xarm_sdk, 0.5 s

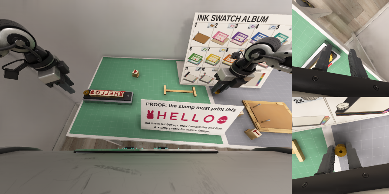R 382 -350 32, 0 0 -100, -1 -100 0, 24. L 363 327 80, 0 0 -100, 90 44 0, 36. Base. Head 0 59. Camera 108 0 420, 52 0 -86, 0 -100 0
right.set_servo_cartesian([382.3, -349.8, 31.6, -179.8, -0.1, -0.5])
right.set_gripper_position(189)
left.set_servo_cartesian([363.0, 327.4, 80.3, -179.7, 0.2, 116.3])
left.set_gripper_position(279)
base.move(0.0, 0.0, 0.0)
head.move(0.1, 58.9)

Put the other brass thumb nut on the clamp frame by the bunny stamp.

right.set_servo_cartesian([373.7, -318.7, 84.7, -179.8, 0.0, -5.6])
right.set_gripper_position(140)
base.move(-0.2, 0.0, 0.0)
